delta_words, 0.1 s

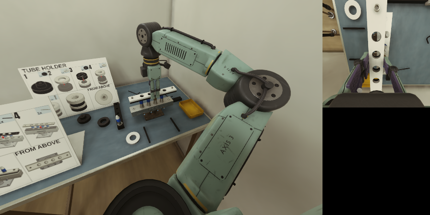R -40 315 450, 0 100 1, -40 -1 92, 35. Base. Head -16 43. Camera 493, 0 68 73, 100 0 0

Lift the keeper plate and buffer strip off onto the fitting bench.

R right 25 down 14 near 47 tipaway 0 close 35
